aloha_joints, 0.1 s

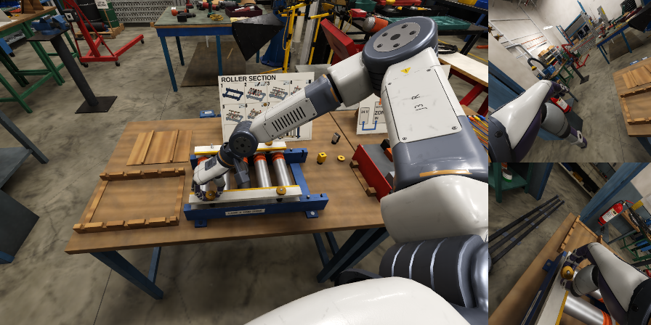R joints 109 40 -137 109 110 -17 -21, 491 -113 134, 0 0 -100, 36 93 0, 23, tips 16 29 124, 24 67 125, 6 66 125, -10 43 56, -22 42 51. L joints 105 97 -65 129 80 -70 35, 441 395 485, 42 0 -91, -91 0 -42, 96, tips 15 12 123, 21 -106 124, 4 -106 125, -13 -107 122, -28 -104 102. Torso joints 792. Base. Camera 121 -37 654, 61 -31 -72, -45 -89 0
[1.840, 1.701, -1.143, 2.253, 1.402, -1.216, 0.603, 1.00, 0.015, 0.012, 0.123, 0.021, -0.106, 0.124, 0.004, -0.106, 0.125, -0.013, -0.107, 0.122, -0.028, -0.104, 0.102, 1.910, 0.701, -2.391, 1.909, 1.927, -0.298, -0.375, 0.24, 0.016, 0.029, 0.124, 0.024, 0.067, 0.125, 0.006, 0.066, 0.125, -0.010, 0.043, 0.056, -0.022, 0.042, 0.051, 0.792, 0.000, 0.000, 0.000]

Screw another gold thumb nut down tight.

[1.839, 1.701, -1.144, 2.250, 1.401, -1.213, 0.601, 1.00, 0.015, 0.012, 0.123, 0.021, -0.106, 0.124, 0.004, -0.106, 0.125, -0.013, -0.107, 0.122, -0.028, -0.104, 0.102, 2.018, 0.596, -2.557, 1.941, 1.825, -0.141, -0.123, 0.08, 0.017, 0.045, 0.120, 0.023, 0.059, 0.123, 0.006, 0.058, 0.122, -0.011, 0.043, 0.055, -0.021, 0.041, 0.051, 0.792, 0.000, 0.000, 0.000]
